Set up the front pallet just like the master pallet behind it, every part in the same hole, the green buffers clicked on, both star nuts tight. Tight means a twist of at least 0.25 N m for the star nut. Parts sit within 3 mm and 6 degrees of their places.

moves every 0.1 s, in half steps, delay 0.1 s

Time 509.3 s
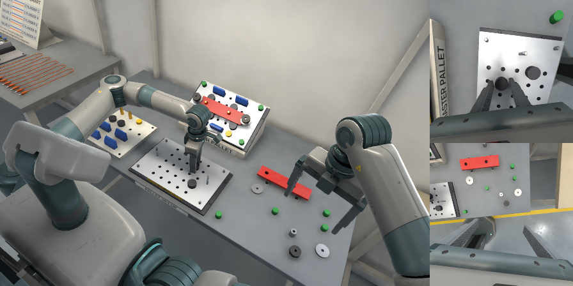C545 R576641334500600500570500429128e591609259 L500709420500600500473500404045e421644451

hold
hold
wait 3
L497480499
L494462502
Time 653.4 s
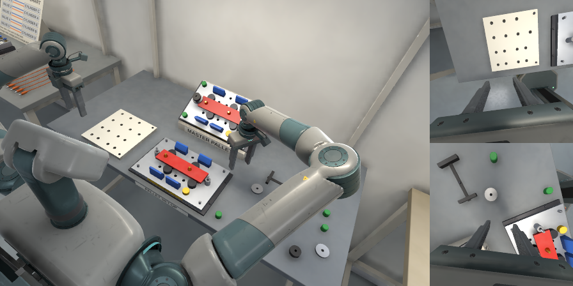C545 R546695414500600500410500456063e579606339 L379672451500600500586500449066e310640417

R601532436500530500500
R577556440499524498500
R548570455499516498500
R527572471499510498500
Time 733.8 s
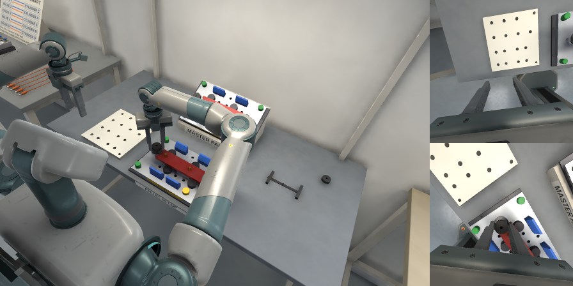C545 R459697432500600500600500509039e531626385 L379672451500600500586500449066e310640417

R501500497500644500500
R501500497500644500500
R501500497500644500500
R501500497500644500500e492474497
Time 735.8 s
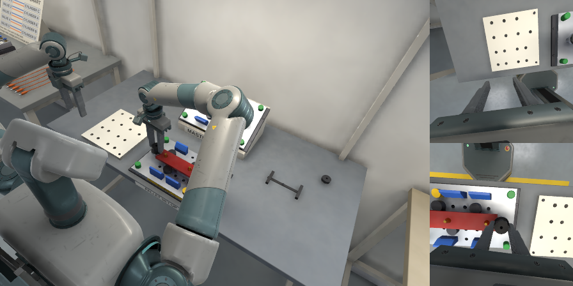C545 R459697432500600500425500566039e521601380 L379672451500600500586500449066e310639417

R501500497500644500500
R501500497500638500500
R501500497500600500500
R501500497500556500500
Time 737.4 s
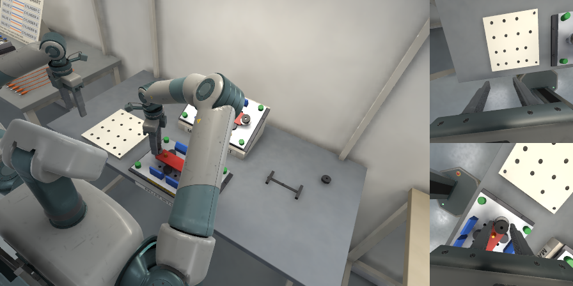C545 R459697432500600500493500600049e515593378 L379672451500600500586500449066e310640417

R502498499500364500500
R502498499500362500500
R501498497500362500500
R501498497500360500500
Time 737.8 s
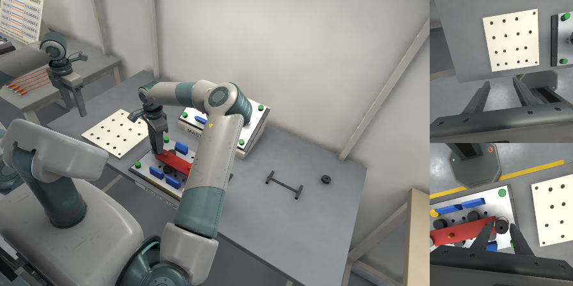C545 R459697432500600500425500566049e521601380 L379672451500600500586500449066e310640417

R501498497501360502500e524542511
R501498497501360502500
R501498497503362501500
R501498497502362499500
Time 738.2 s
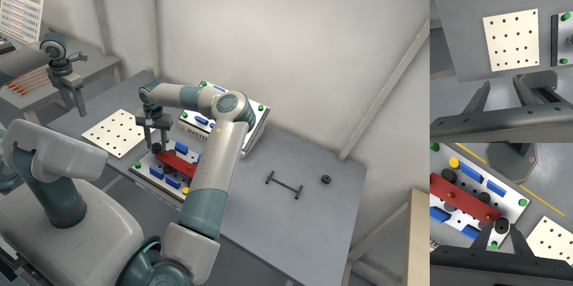C545 R459697432500600500400500494049e525607382 L379672451500600500586500449066e310640417

R501498497502362499500
R500498496500360500500
R498498496500360500500
R501500497500360500500
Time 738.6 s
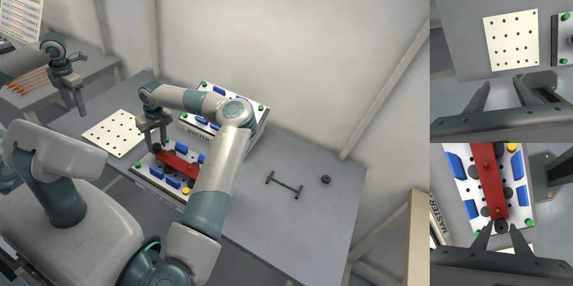C545 R459697432500600500434500425049e528614383 L379672451500600500586500449066e310640417

R501498497500360500500
R501498497500360500500e507530506
R501498497500362500500
R501498497502362499500
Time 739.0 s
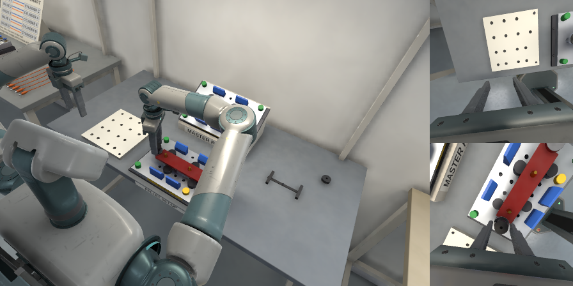C545 R459697432500600500497500400049e529618384 L379672451500600500586500449066e310640417

R501498497502362499500
R501498497500360500500
R501500497500360500500
R501498497500360500500
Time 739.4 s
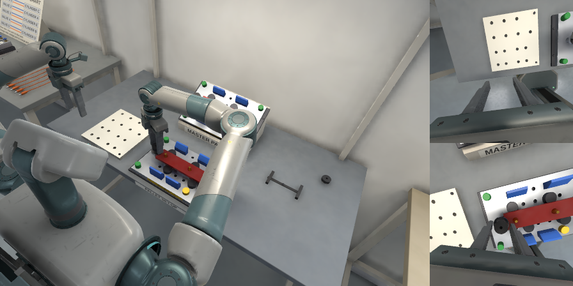C545 R459697432500600500575500434049e531624385 L379672451500600500586500449066e310640417

R500500496500360500500
R501498497502360499500e498520505
R500498496502360499500
R501498497502362499500
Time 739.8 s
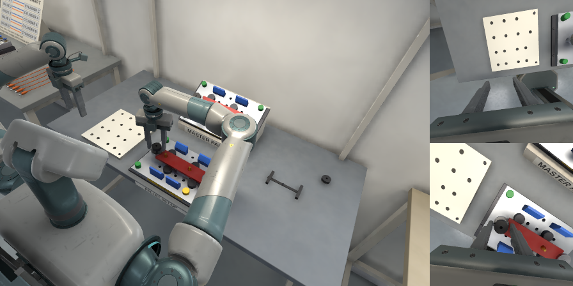C545 R460697432499600500600501497049e531627385 L379672451500600500586500449066e310640417

R501498497500384500500
R501498497500426500500
hold
hold
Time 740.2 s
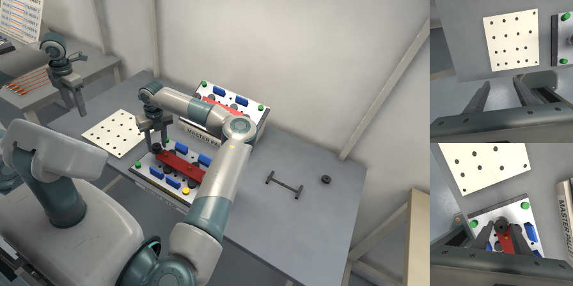C545 R460697432499600500585501553049e532630386 L379672451500600500586500449066e310640417

R499498498500498500460
R499498498500500500460
R501498497500500500460
hold
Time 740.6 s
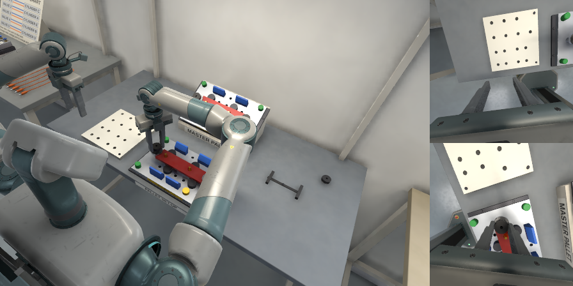C545 R459697432499600500583501555038e531630386 L379672451500600500586500449066e310640417

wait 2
R501498497500544500500
R501498497500588500500
R501498497500624500500
R501498497500634500500e493478499
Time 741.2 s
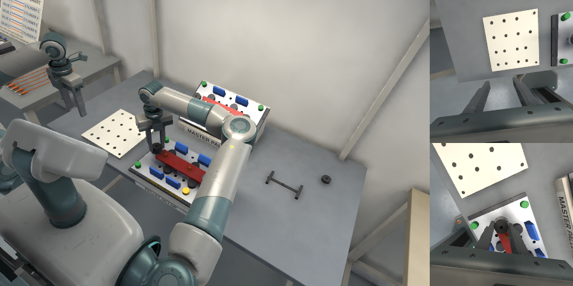C545 R459697432499600500595501531038e531629386 L379672451500600500586500449066e310640417

R501498497500638500500
R501498497500638500500
R501498497500640500500
R501498497500640500500
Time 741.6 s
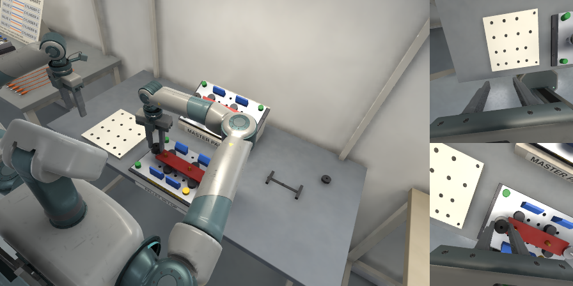C545 R459697432499600500593501464038e531626385 L379672451500600500586500449066e310640417

R501498497500640500500
R503498497498640501500e490474498
R503498497498640501500
R503498497498640501500
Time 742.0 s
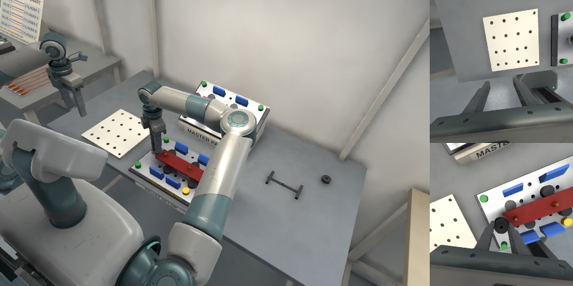C545 R459697432499600500532500405038e530620384 L379672451500600500586500449066e310639417

R503498497500640500500
R503498497499640498500
R503498497499640498500e483470496
R503498497498640501500
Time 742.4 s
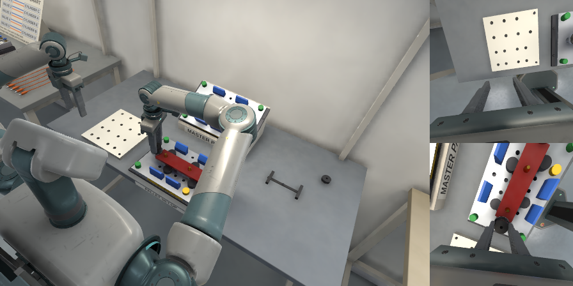C545 R459697432499600500455500411038e529616384 L379672451500600500586500449066e310639417

R503498497498640501500
R502498495498640501500e478464494
R502498495498640501500
R502498495498640501500
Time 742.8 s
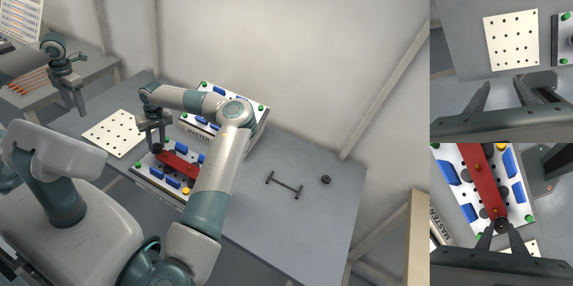C545 R459697432499600500409500460038e527612383 L379672451500600500586500449066e310640417

R502498495497640499500
R501498497499640498500
R501498497499640498500
R501498497500640500500
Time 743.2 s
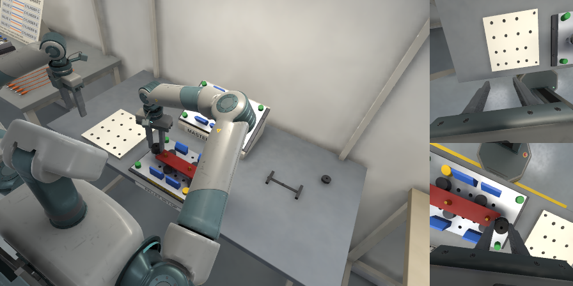C545 R459697432499600500411499545037e523603381 L379672451500600500586500449066e310640417

R501498497500640500500e461456491
R503498497500638500500
R503498497498638501500
R503498497498632501500
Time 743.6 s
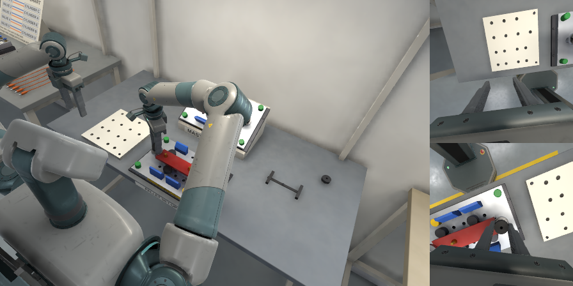C545 R459697432499600501469499595037e517595378 L379672451500600500586500449066e310639417

R503498497500596500500
R503498497499554498500
hold
hold
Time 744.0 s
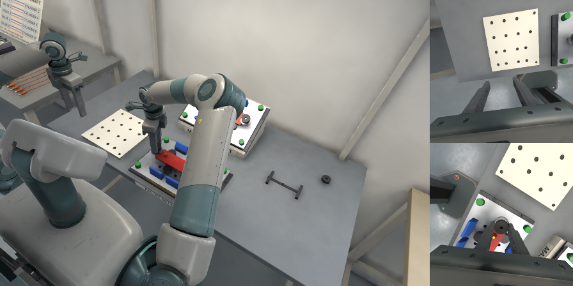C545 R459698432499600500519500598037e513591377 L379673451500600500586500449066e310639417

hold
hold
R503498497499500498512
hold
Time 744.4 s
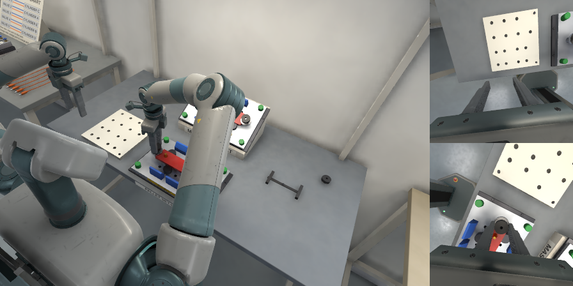C545 R459698432500600501521500598048e513591377 L379672451500600500586500449066e310639417

hold
R498498496
R498498496500476500500
R498498496500434500500
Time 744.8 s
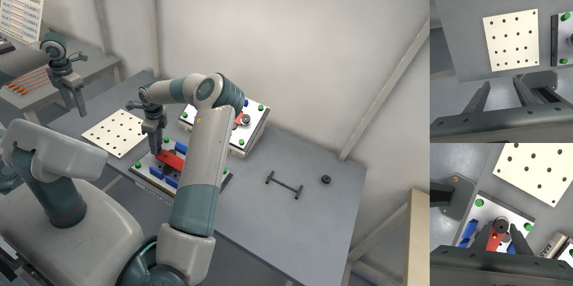C545 R459697432500600500519500598049e513592377 L379672451500600500586500449066e310639417

R501498497500394500500
R501498497500372500500
R501498497501364502500
R501498497501362502500
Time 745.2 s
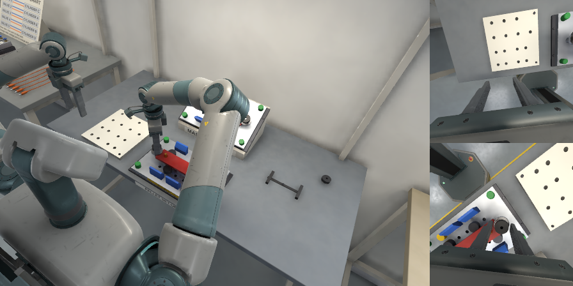C545 R459697432500600500457500590049e519598379 L380672451500600500586500449066e310639417

R501498497500360500500
R501498497502360499500
R501500497502360499500
R501500497500360500500
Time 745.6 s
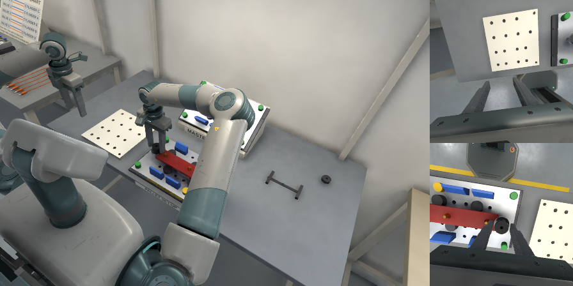C545 R459697432500600500409500542049e523604381 L379672451500600500586500449066e310639417

R501498497500360500500e516540511
R501498497500360500500
R501498497500360500500
R501498497500360500500
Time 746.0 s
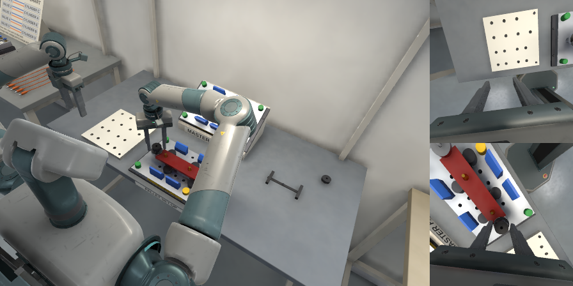C545 R459697432500600500410500456049e527612383 L379672451500600500586500449066e310639417

R501498497500360500500
R501498497501360502500
R499500498501360502500
R501498497502360499500e505530507
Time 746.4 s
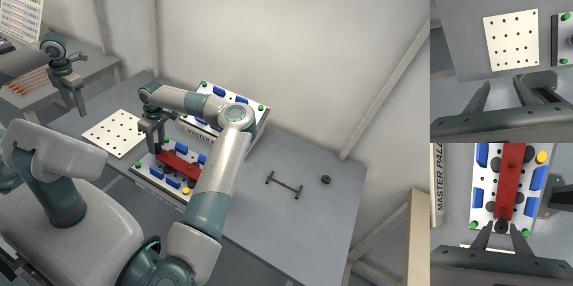C545 R459697432500600500459500409049e529617384 L379672451500600500586500449066e310639417

R501498497502360499500
R501498497502360499500
R500498496500360500500
R501498497500360500500
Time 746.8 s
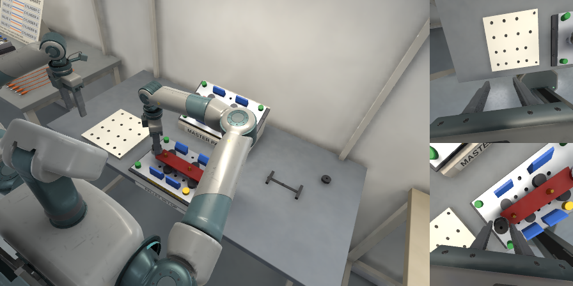C545 R459698432500600500545500411049e531623385 L379672451500600500586500449066e310640417

R501498497500360500500
R501500497500360500500e498522505
R501498497502360499500
R501498497502360499500
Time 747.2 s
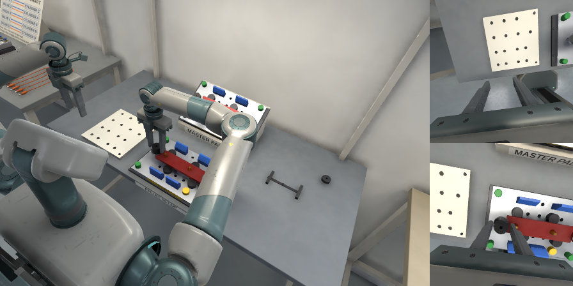C545 R460698432499600500592501460049e531626385 L379672451500600500586500449066e310640417

R500498496502360499500
R500498496500360500500
R499498498500384500500
R501498497499426498500
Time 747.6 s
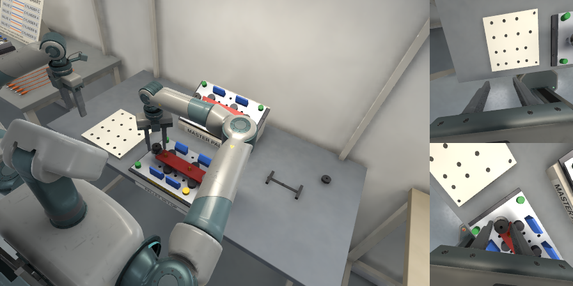C545 R460697432499600500590501544049e532630386 L379672451500600500586500449066e310640417

hold
hold
R501498497502498499460
R501498497500500500460
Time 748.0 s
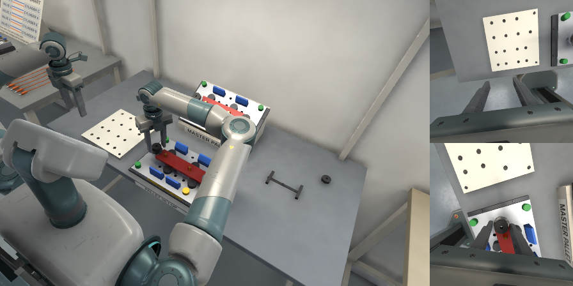C545 R459697432500600500582500557040e531630386 L379672451500600500586500449066e310640417

R501498497501500502460
hold
hold
hold
R501498497500544500500
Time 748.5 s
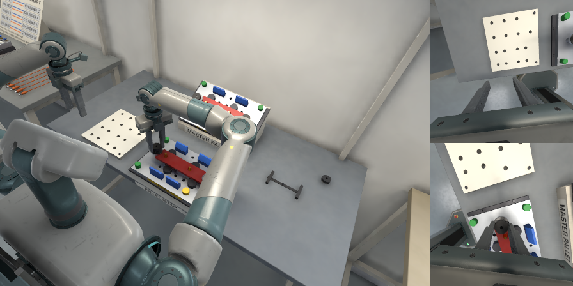C545 R459698432500600500582500557038e531630386 L379672451500600500586500449066e310640417

R501498497500588500500
R501498497500624500500
R501498497500636500500e495480498
R501498497500640500500
